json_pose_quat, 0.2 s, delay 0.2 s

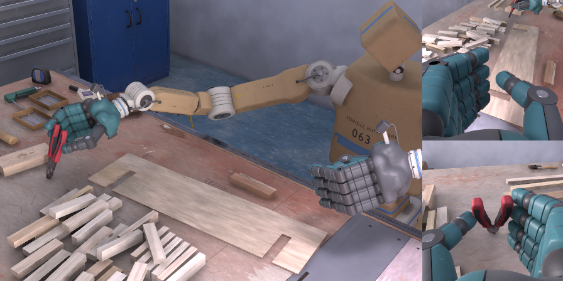R 847 -634 112, 94 -20 -28, -21 -98 0, 54, tips 0 -41 180, 43 39 183, 14 39 183, -14 39 183, -43 39 183. L 676 106 232, 41 -82 -39, -89 -45 0, 9, tips 0 19 181, 43 -16 184, 14 -16 184, -14 -16 184, -43 -16 184. Camera 1590 529 886, -67 -55 -50, -65 76 3
{"right": {"position": [0.847, -0.634, 0.112], "rotation": [0.065, 0.795, -0.084, 0.597], "gripper": 0.054, "thumb": [0.000, -0.041, 0.180], "index": [0.043, 0.039, 0.183], "middle": [0.014, 0.039, 0.183], "ring": [-0.014, 0.039, 0.183], "little": [-0.043, 0.039, 0.183]}, "left": {"position": [0.676, 0.106, 0.232], "rotation": [0.289, 0.712, -0.436, 0.468], "gripper": 0.009, "thumb": [0.000, 0.019, 0.181], "index": [0.043, -0.016, 0.184], "middle": [0.014, -0.016, 0.184], "ring": [-0.014, -0.016, 0.184], "little": [-0.043, -0.016, 0.184]}}

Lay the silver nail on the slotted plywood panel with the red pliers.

{"right": {"position": [0.834, -0.633, 0.112], "rotation": [0.057, 0.800, -0.078, 0.592], "gripper": 0.039, "thumb": [0.000, -0.020, 0.175], "index": [0.043, 0.030, 0.181], "middle": [0.014, 0.027, 0.180], "ring": [-0.014, 0.029, 0.181], "little": [-0.043, 0.030, 0.181]}, "left": {"thumb": [0.000, 0.018, 0.180], "index": [0.043, -0.015, 0.184], "middle": [0.014, -0.015, 0.184], "ring": [-0.014, -0.015, 0.184]}}
